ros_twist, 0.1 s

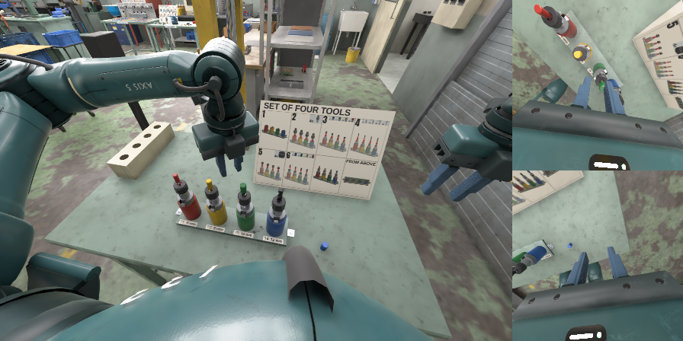R 384 -284 1046, 0 -1 -100, -13 -99 1, 36. L 377 132 1028, 8 7 -99, 64 -77 0, 25. Base. Head 12 46. Camera 108 16 1315, 68 14 -72, 21 -98 0

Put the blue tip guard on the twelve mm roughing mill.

right_twist: {linear: {x: -0.039, y: 0.133, z: -0.191}, angular: {x: 0.00, y: 0.00, z: 0.00}}
right_gripper: {position: 0.036}
left_twist: {linear: {x: 0.018, y: 0.211, z: 0.075}, angular: {x: -0.15, y: 0.12, z: -0.01}}
left_gripper: {position: 0.025}
cmd_vel: {linear: {x: 0.000, y: 0.000}, angular: {z: 0.00}}
head: {pan: 0.00, tilt: 0.00}
